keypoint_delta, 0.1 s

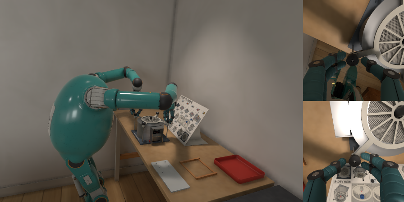R 155 456 1235, 0 100 1, -36 0 93, 33, tips 0 -25 145, 12 25 147, -12 24 146. L -85 457 1336, 0 100 0, 72 0 -69, 33, tips 0 25 145, 12 -25 147, -12 -25 146. Base. Camera 615, 2 25 97, 100 -8 0

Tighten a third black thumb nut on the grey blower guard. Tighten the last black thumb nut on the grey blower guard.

R501500500526500513476500488t500500500i500500500m500500500 L500499501519501522484501479t500501500i500499500m500500500
